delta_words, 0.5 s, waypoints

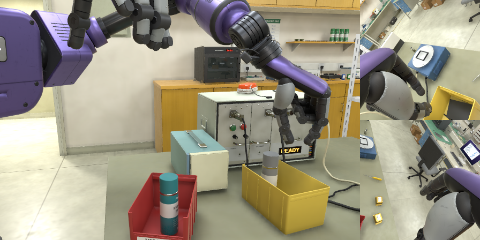R -115 -28 502, 0 100 0, 85 0 -53, 168, tips 26 -18 216, 37 182 218, 7 183 219, -22 184 213, -49 181 180. L 346 239 769, 5 99 9, -97 3 26, 9, tips 27 -56 218, 27 -107 219, 11 -76 130, -17 -70 115, -37 -68 104. Camera 503, 0 24 97, 100 0 0

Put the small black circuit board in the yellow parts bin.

done
